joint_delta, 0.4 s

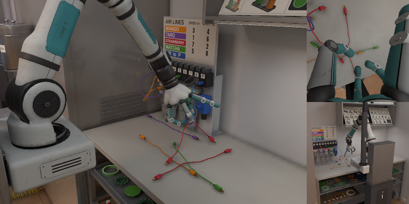R joints -9 20 119 -44 32 -162, 589 -4 195, 33 -32 -89, -86 -49 -14, 36, tips 0 -27 133, 113 -37 129, 15 21 132, -15 21 132, -112 -36 129. Torso joints 764. Base. Camera -85 -710 594, 55 77 -32, 81 -58 0

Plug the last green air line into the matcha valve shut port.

R626591425711531461492t500506496i499501501m497496498r503496498l500500501 B500500500
